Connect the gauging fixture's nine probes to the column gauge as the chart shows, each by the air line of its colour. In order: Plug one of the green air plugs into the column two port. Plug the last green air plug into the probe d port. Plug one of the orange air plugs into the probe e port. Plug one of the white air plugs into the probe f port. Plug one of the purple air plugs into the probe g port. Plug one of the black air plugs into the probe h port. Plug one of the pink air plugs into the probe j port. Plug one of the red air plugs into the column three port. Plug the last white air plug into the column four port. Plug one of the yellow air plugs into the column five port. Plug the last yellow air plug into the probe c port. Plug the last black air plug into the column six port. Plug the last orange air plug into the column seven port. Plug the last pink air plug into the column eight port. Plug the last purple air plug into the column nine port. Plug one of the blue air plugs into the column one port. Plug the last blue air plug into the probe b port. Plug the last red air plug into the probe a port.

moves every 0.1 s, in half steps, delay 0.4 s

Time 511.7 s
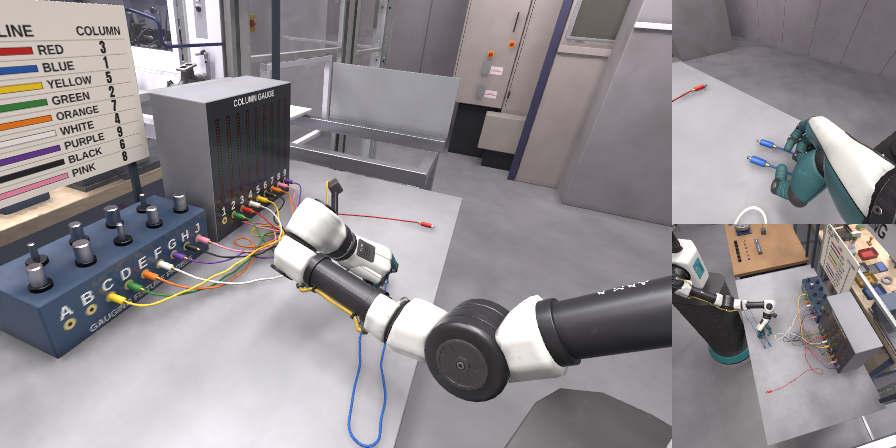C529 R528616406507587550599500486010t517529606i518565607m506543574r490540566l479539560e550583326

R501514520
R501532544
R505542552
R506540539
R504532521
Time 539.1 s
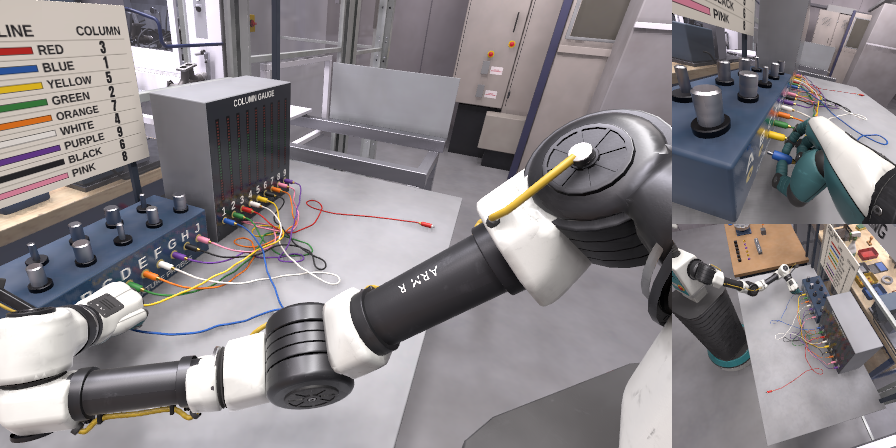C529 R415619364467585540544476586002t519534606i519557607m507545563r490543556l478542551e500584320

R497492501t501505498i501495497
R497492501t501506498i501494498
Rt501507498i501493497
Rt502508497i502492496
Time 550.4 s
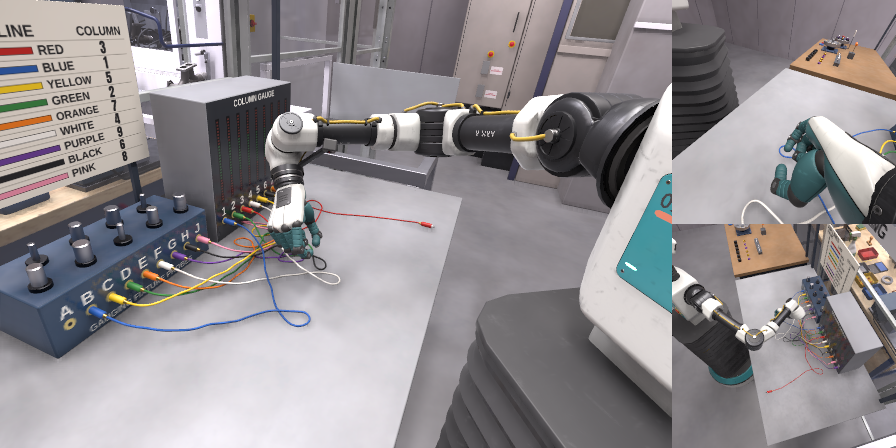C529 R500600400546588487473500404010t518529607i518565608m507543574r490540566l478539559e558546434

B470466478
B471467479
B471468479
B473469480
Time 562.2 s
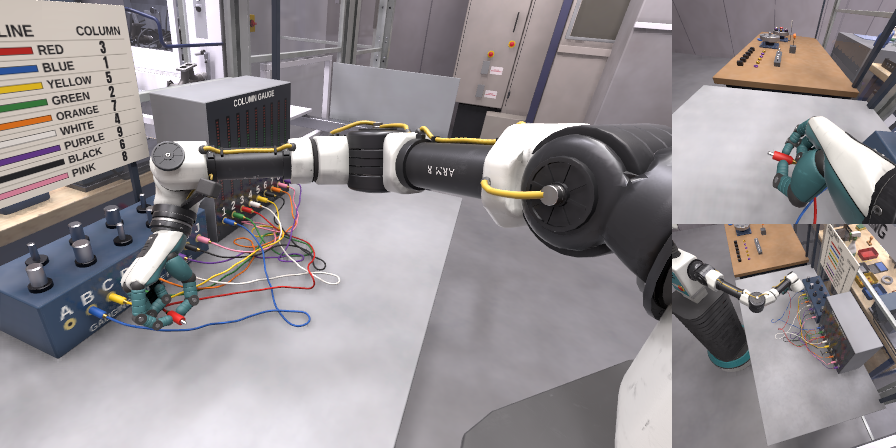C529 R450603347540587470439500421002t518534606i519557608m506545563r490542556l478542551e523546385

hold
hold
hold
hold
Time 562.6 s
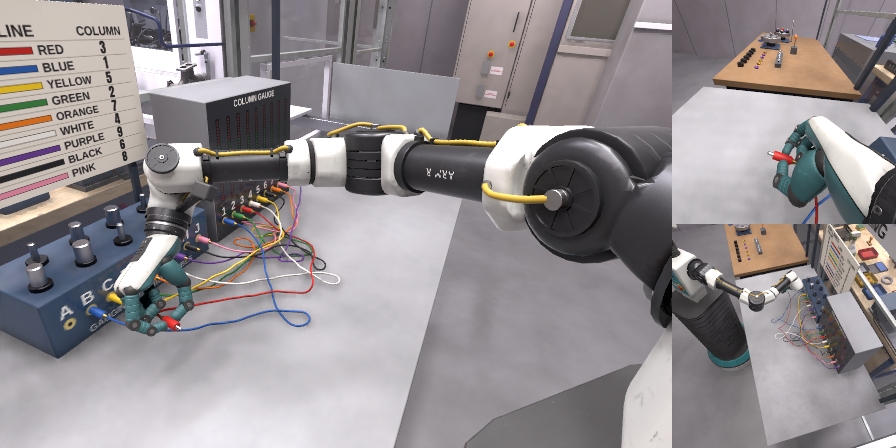C529 R449603346540587470440500420002t518534606i519557608m506545563r490542556l478542551e521546382

hold
hold
hold
hold
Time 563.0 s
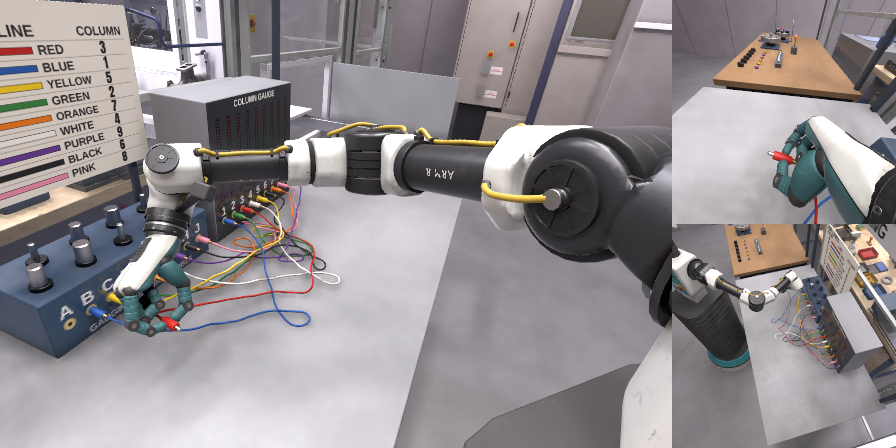C529 R449603345540587470440500420002t518534606i519557608m506545563r490542556l478542551e521546382

hold
R503496497
hold
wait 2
R498490499504508500500
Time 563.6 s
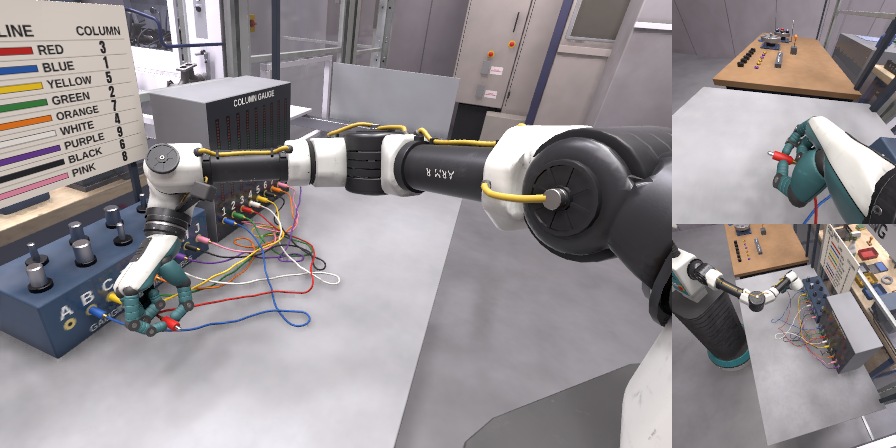C529 R449603346540587470440500420002t518534606i519557608m506545563r490542556l478542551e521546382

R496482498510514497500
R496482498518520494500
R496488498526520489500
R494494498533516488500t500504499r500501499
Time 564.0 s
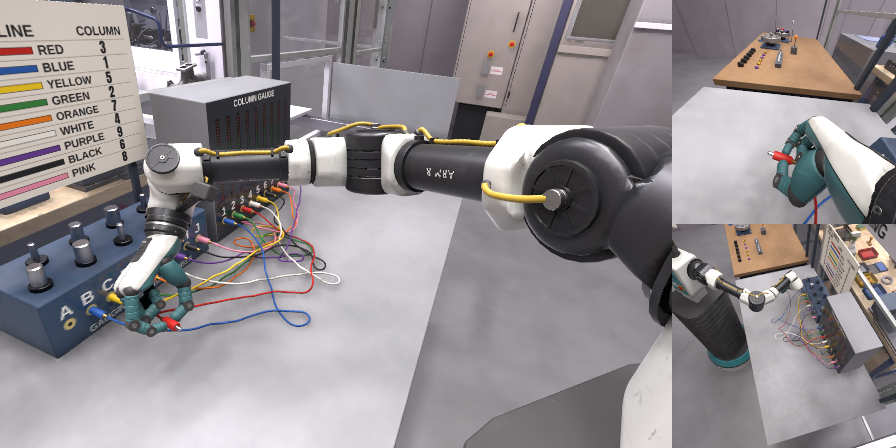C529 R449603345540587470439500420002t518534606i519557608m506545563r490542556l478542551e521546382

R493496497536512487500
R492498499534514486500
R491498501534520486500t500505498i501494497
R491500501531526489500t500506497i501493496
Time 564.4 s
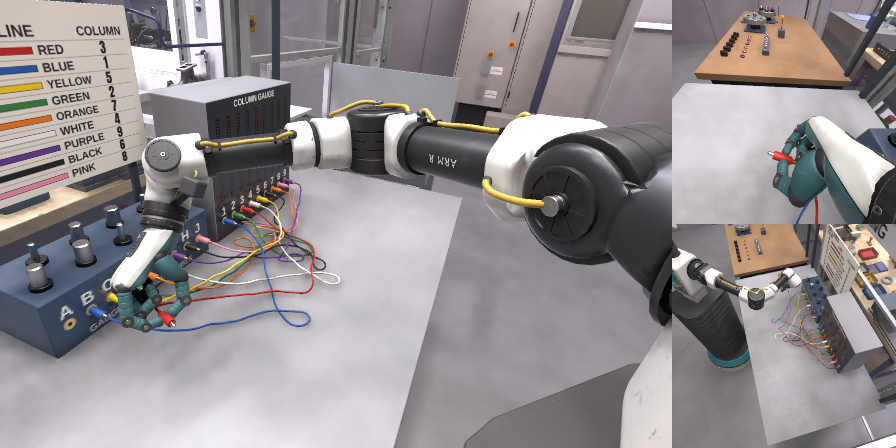C529 R448601346541588477430514430002t518534606i519557608m506545563r490542556l478542551e522538384

R490500498526530494500t501507496
R489500500523532497500t501509496i502492495
R489500500523534497500t501505498i501495497
R489502500520536498500t500504498
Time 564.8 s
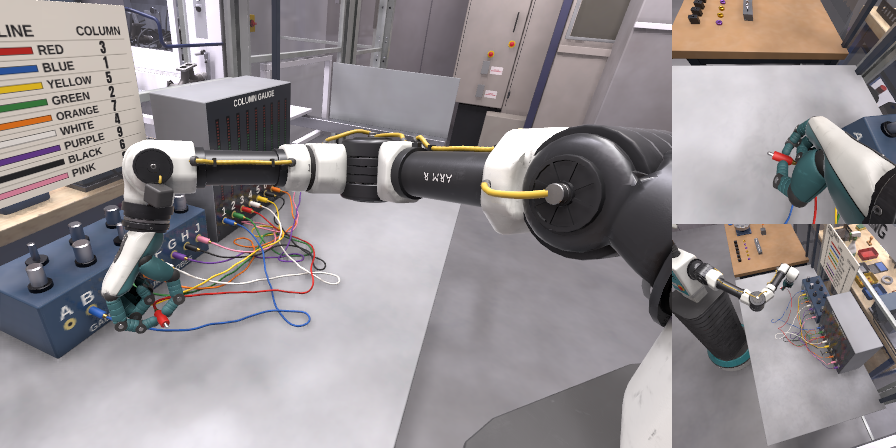C529 R446601347548587492426536444002t517534606i519557607m506545563r490543556l478542551e520549380

R489504500520536499500
R488502502518538499500
R491502501516538498500
R491504501513538499500
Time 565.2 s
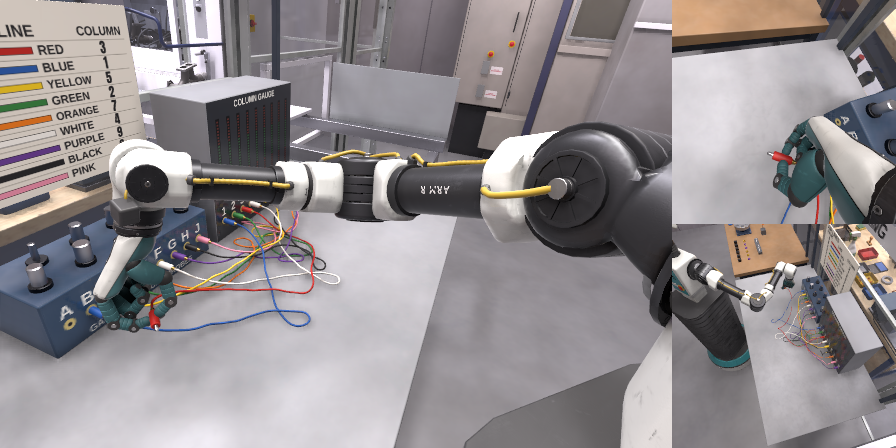C529 R444601347549587495417545468002t518534606i519557607m506545563r490543556l478542551e518556377

R489504500515538500500
R489504500513538499500
R489502500513540501500t501505498
R491504501513540501500t501504498
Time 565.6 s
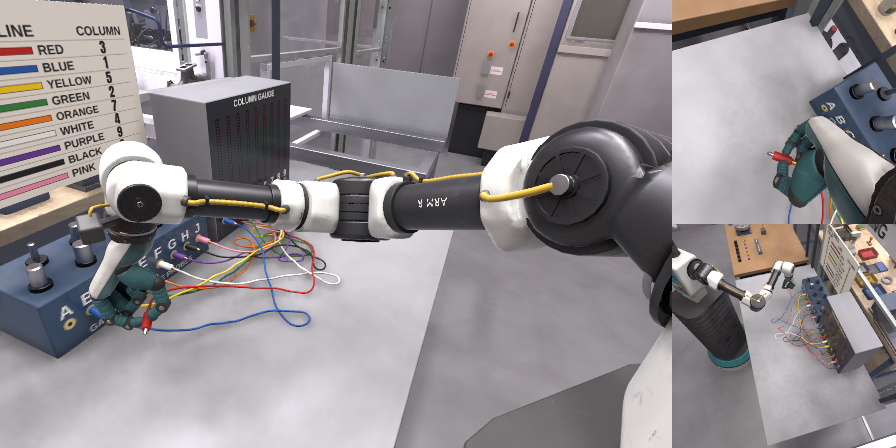C529 R441603348549587492413548496002t517534606i519557607m506545563r490543556l478542551e517563372

R491504501514540503500
R492504499513538505500t500505498
R491504501512538507500t500504498
R489504500512538507500
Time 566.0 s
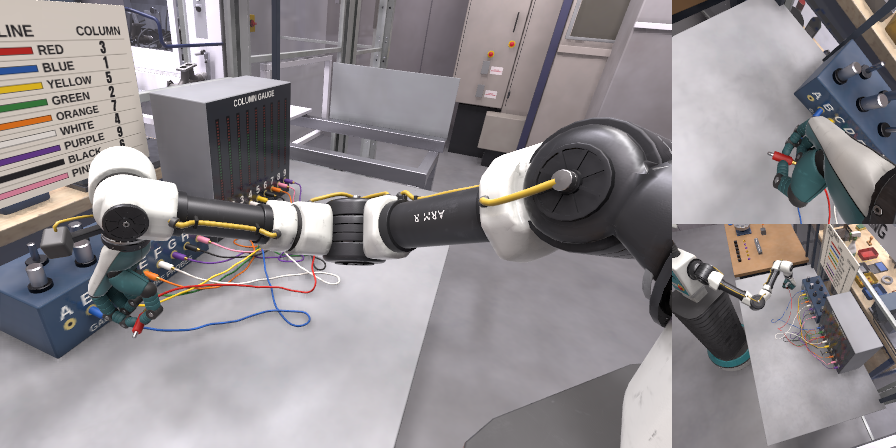C529 R439604348545588487415547523002t518534606i519557607m506545563r490543556l478542551e515569366

R491504501514538508500
R492504499513538510500t500505498
R492504499513538510500t500504498
R492504499513538510500
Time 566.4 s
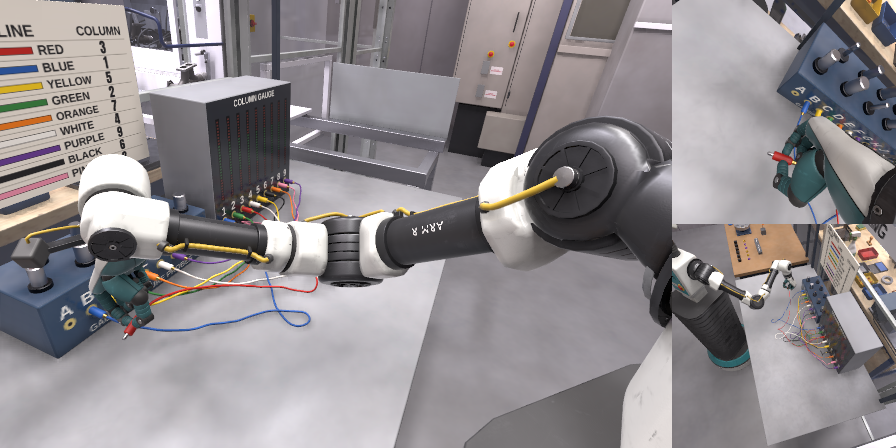C529 R436606348538591483423542548002t518534606i519557607m506545563r490543556l478542551e513575360

R492504499513538512500
R492504499513538512500i501496498
R493504501513538512500
R494504500512538513500
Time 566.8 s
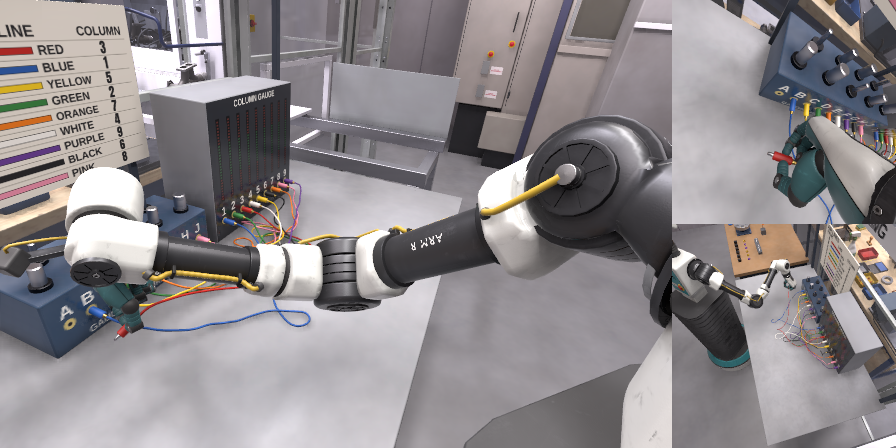C529 R434607348528594482437532570002t517534606i519557607m506545563r490543556l478542551e512580353

R494504500514538514500
R492504499514536514500
R492504499514536514500
R494504500513536516500
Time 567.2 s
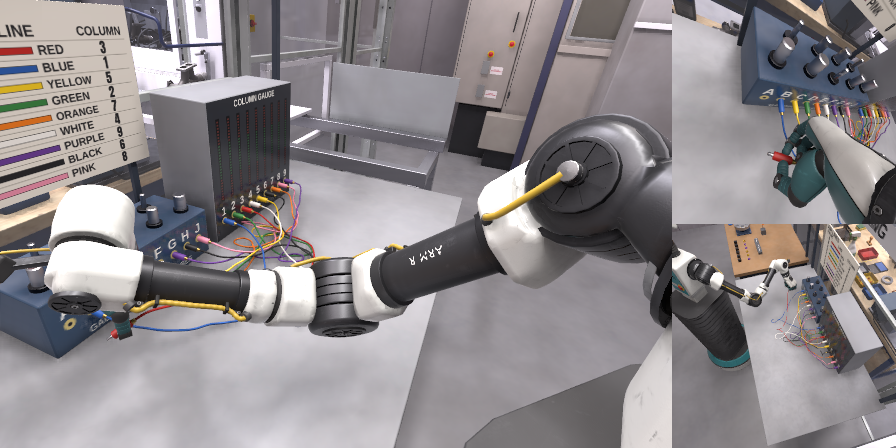C529 R431609349516597484455522587002t517534606i519557607m506545563r490543556l478542551e511584345

R494504500513536516500
R494504500515534517500
R492504499514534519500
R492506499515534521500
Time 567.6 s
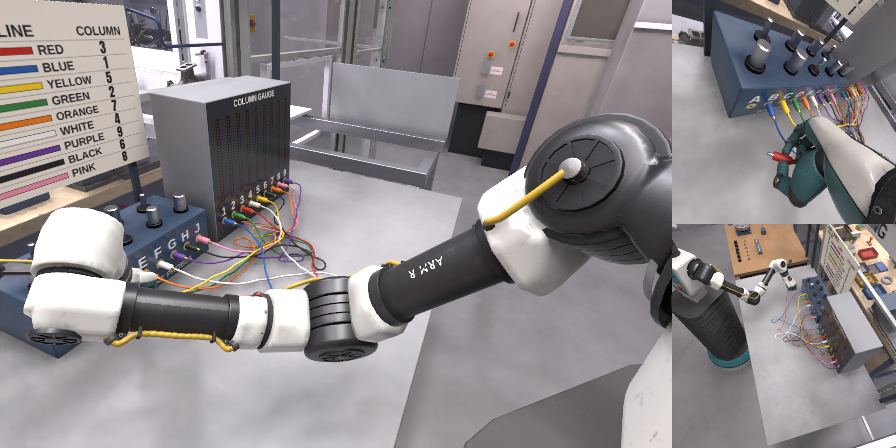C529 R429610349503599490477510597002t517534606i519557607m506545563r490543556l478542551e510587338

R491504501517530522500
R493506501520526525500
R491506501521522528500
R494508500523520529500
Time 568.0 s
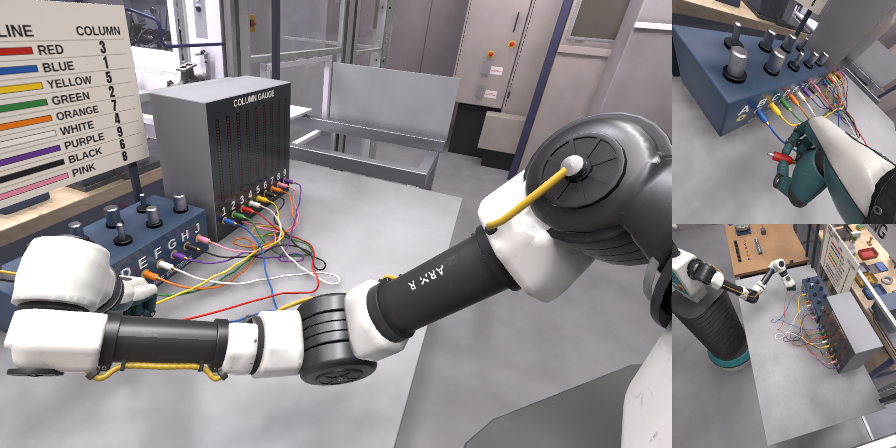C529 R426612350490599500500500600002t517534606i519557607m506545563r490543556l478542551e509589331

R491506501524520527500
R488510502522524524500
R481510503522526520500
R479512504516524513500
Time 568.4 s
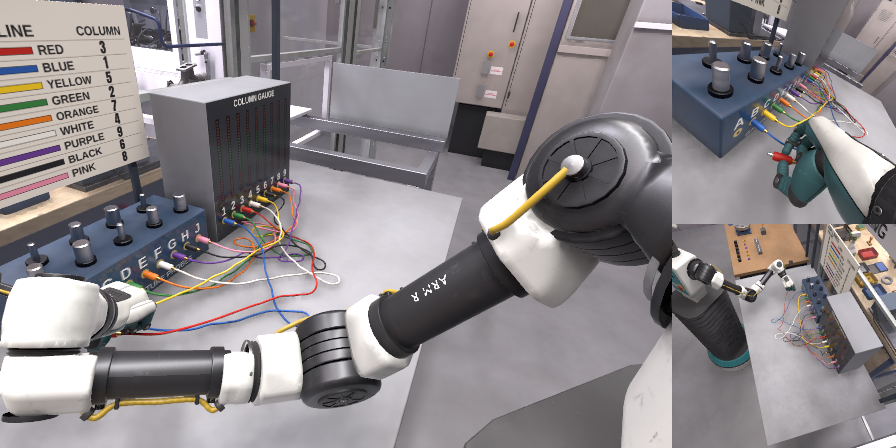C529 R424613351474595516518489598002t517534606i519557607m506545563r490543556l478542551e509591325

R478510506508518506500
R482508506504510502500
R490504504
R495500502
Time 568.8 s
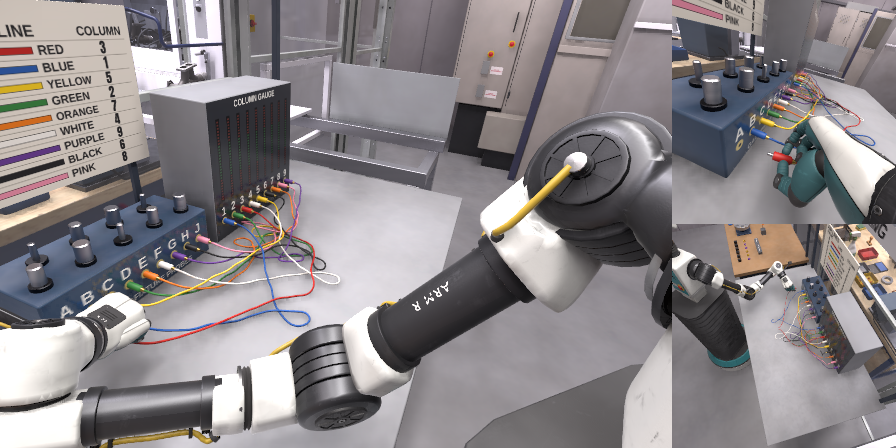C529 R420616352465587535536478591002t517534606i519557608m506545563r490543556l478542551e508591319

hold
hold
R503496499
hold
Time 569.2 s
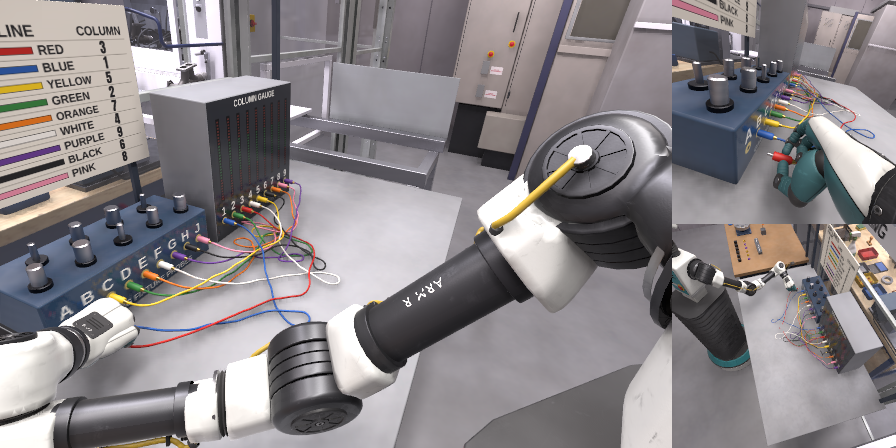C529 R417618353466585540542476587002t517534606i519557608m506545563r490543556l478542551e503587315

Rt502505498
hold
hold
hold
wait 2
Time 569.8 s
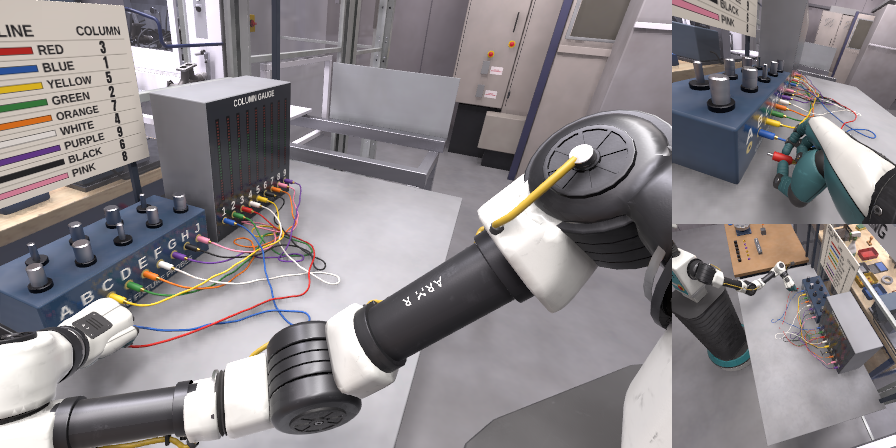C529 R416618353466585540542476588002t517534606i519557608m506545563r490543556l478542551e502586315

R484496508
R465494516
R466494514
R482496506i501494497
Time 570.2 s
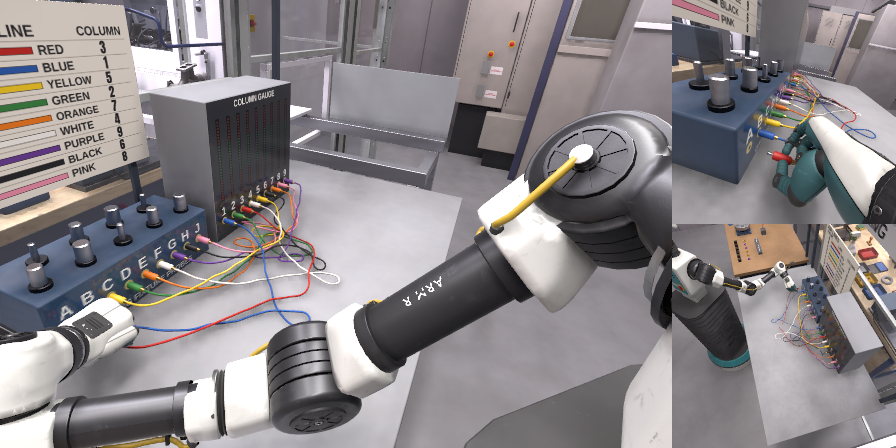C529 R416618353466585540542476588002t518534606i519557608m506545563r490543556l478542551e502586315

R493496501t500504498i500496498
R495494502
R495494502
R496494500
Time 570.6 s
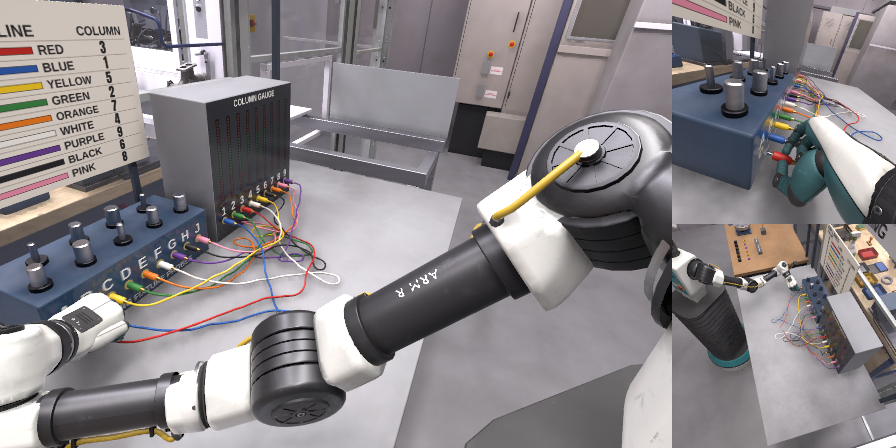C529 R411618356466585540542476588002t518534606i519557608m506545563r490543556l478542551e497581314

R496492498
R496492498t501506497i501494497
Rt501507497i501493496
R499494497t502508496i502492495
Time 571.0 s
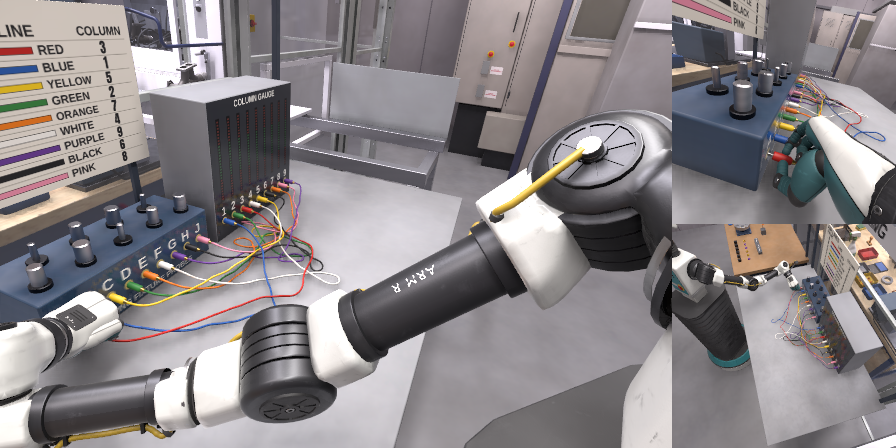C529 R409618356466585540542476588002t518534606i518557608m506545563r490543556l478542551e495579313

Rt502509496i502491495
R501494498t502510495i502490494
Ri502489494
R500494500t503514492i503486491
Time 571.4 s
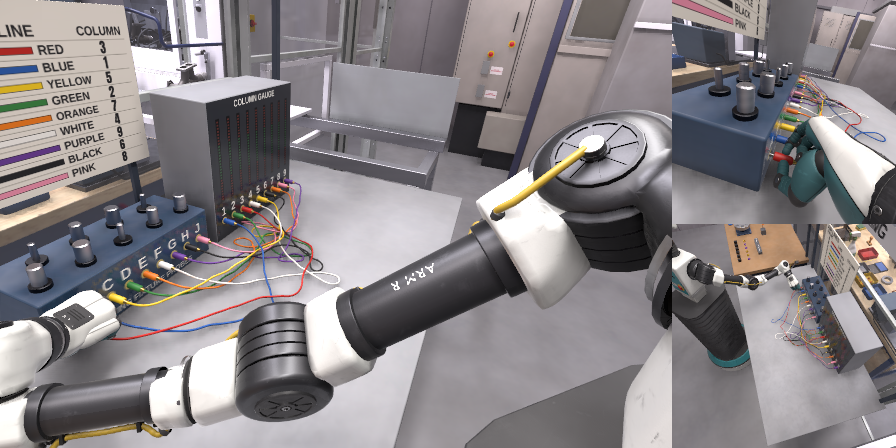C529 R409618356466585540542476588002t517535606i518557608m506545563r490543556l478542551e494578313

R496494498t503517490i503483489
R492494499t503519490i503482488
R491492501
R488492502
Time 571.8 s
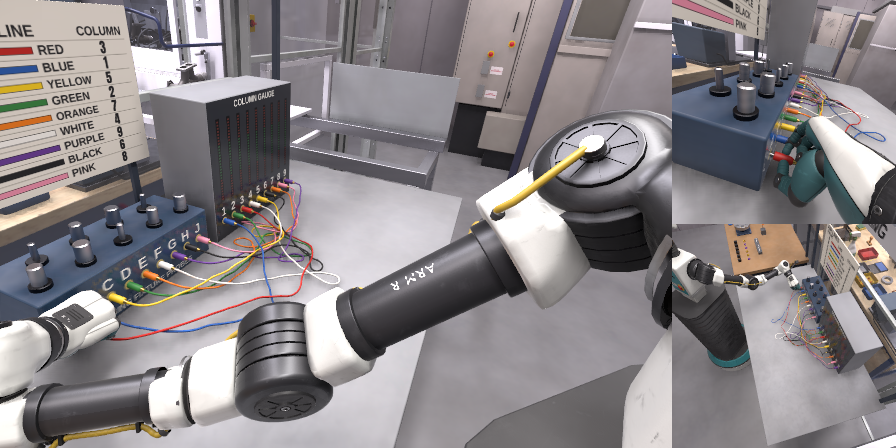C529 R409617356466585540542476588001t517535606i519557608m506545563r490543556l478542551e494578313

R484492502
R482492501
R485490500
R492490499
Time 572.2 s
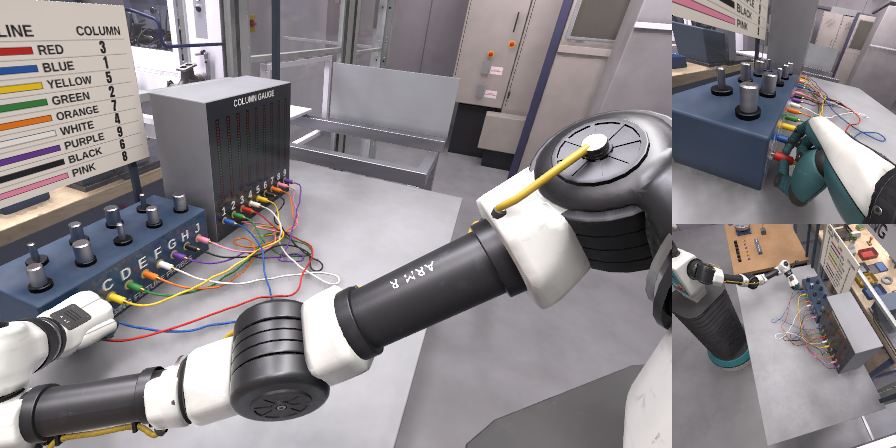C529 R408618356466585540542476588000t517536606i518557608m506545563r490543556l478542551e493577312

R500494500
R504496500
R506496500
hold
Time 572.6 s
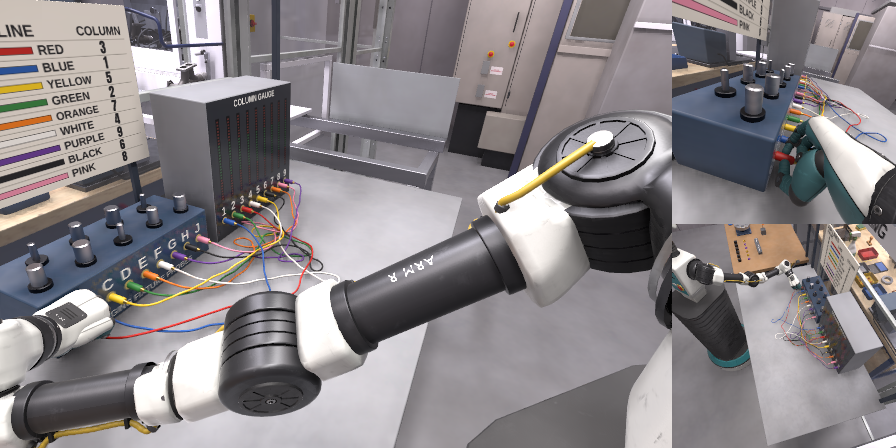C529 R406617357467585540542476587000t516536606i518558609m506545563r490543556l478542551e491574311

hold
R503496499t504515492i504483489
Rt502506497i502492496
R501492498t500499500i500501500
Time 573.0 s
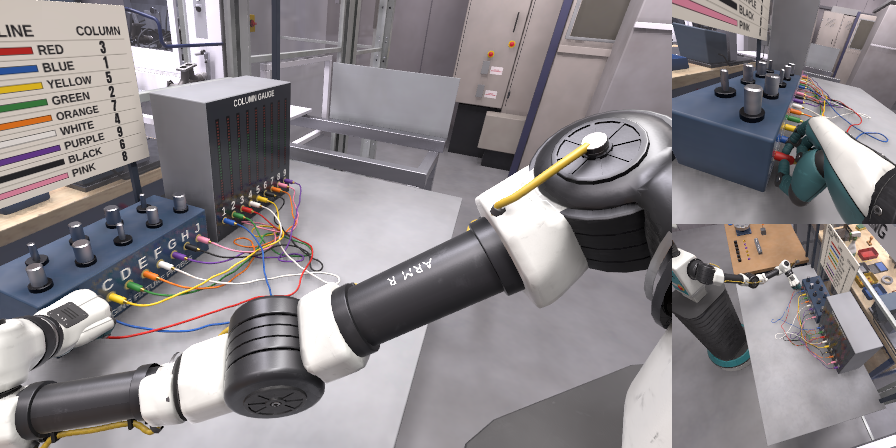C529 R407617357466585540542476588000t516536606i518558609m506545563r490543556l478542551e492576312

R503490497t500497500i500503500
R507486494t500495500i499505500
R515482491t500493501i499508499m500499504r500499504l501498502
R528472485t500496500i499505499m500499506l500499503
R543466481497498501500t501498500m500500506r500498507l501498505
R550470479495494502500m500500506l500499504
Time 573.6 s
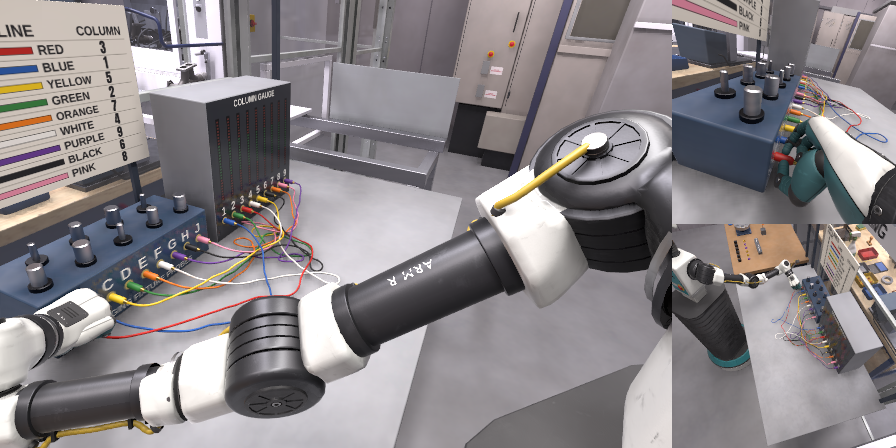C529 R407617357466585540542476588002t517535606i518559609m506545563r490543556l478542551e493576312

R550476479490488503500m500500505r500500504
R551478480488484504500m500499504r500500502l500500502
R556478480487482505500m500500502r500500502
R563476478487480505500m500500502l501500502
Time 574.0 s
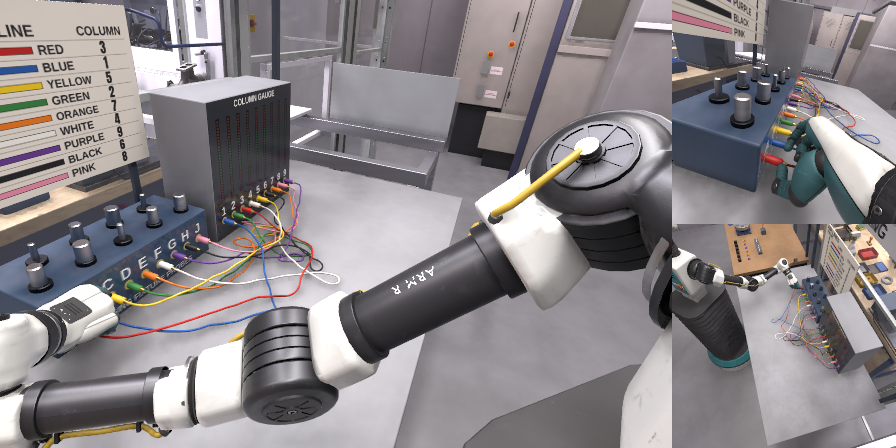C529 R411613354465585539542477588011t517529606i517565608m506544568r490541560l478540554e497582314

R567476478485480505500m500500501r500500502
R571476475481478503500
R571476475481476503500
R568476476486482503500
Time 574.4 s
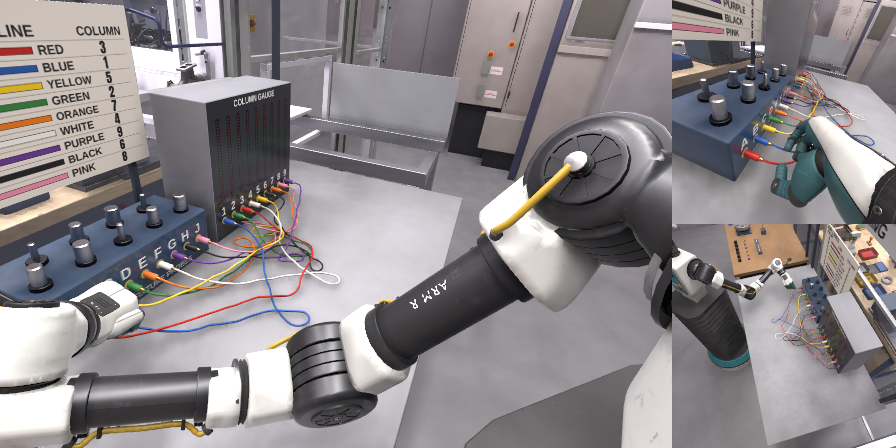C529 R421609350459587529533485593011t517529606i517565608m506543573r490541564l478540558e509591320

R559478479493490501500
R537486485l500499501
R514494493498500499500
hold
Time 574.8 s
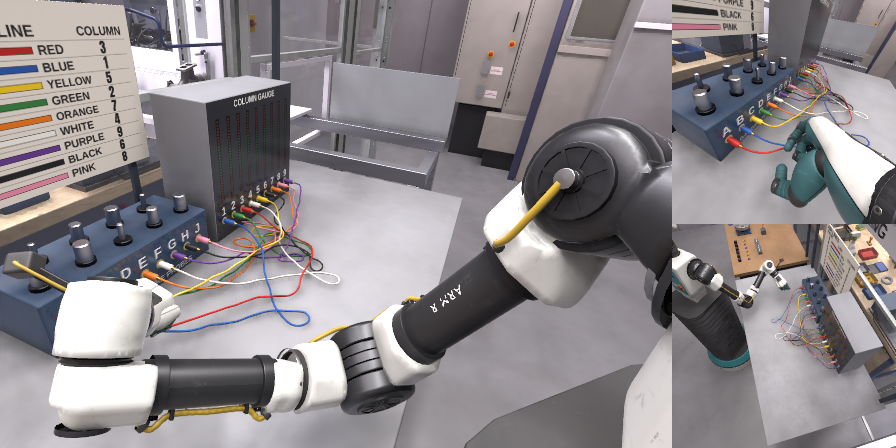C529 R434605345454588512519496598011t517529606i517565608m506543574r490541566l479540559e522597329

hold
hold
hold
hold
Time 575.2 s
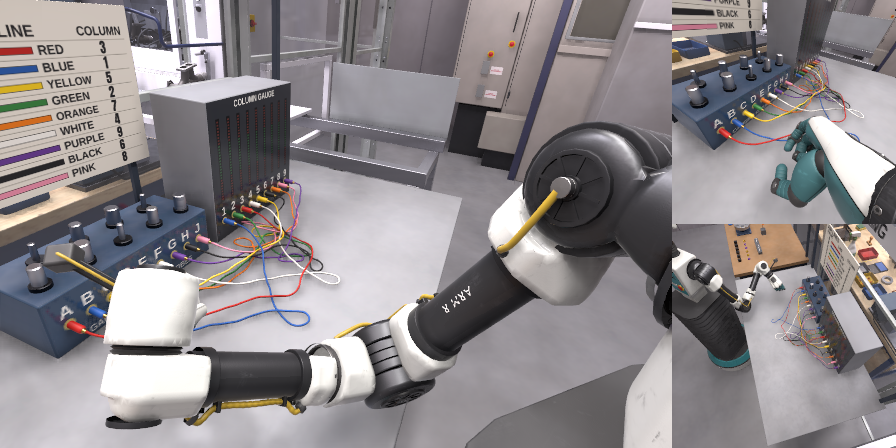C529 R442602342453588507515500599011t517529606i517565608m506543574r490541566l479539560e528599332

R502496496
hold
hold
R501496498
hold
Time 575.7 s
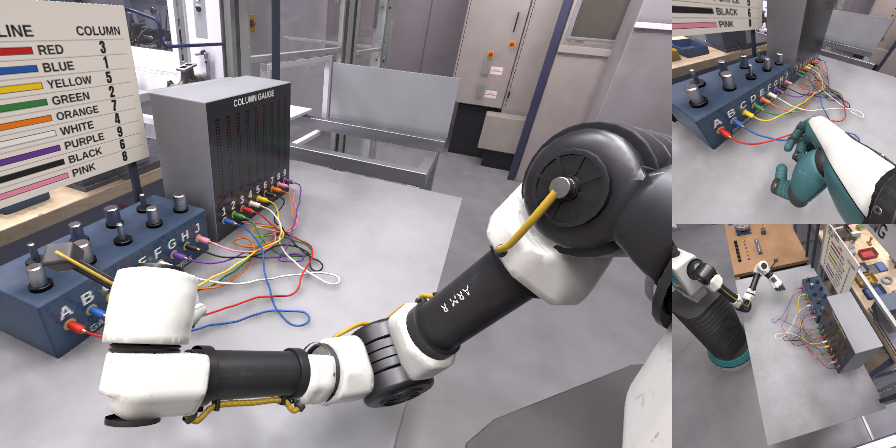C529 R441602342453588507515500599011t517529606i517565608m506543574r490541566l479539560e528599332

hold
hold
hold
hold
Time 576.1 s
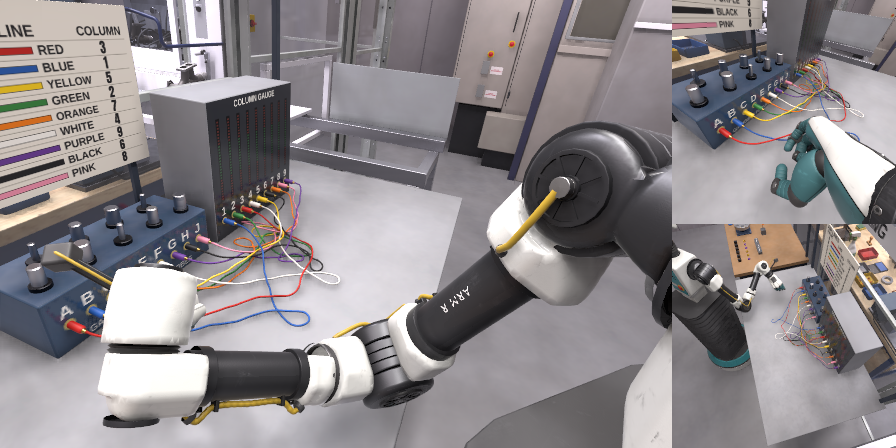C529 R441602342453588507515500599011t517529606i517565608m506543574r490541566l479539560e527599332

hold
hold
hold
hold
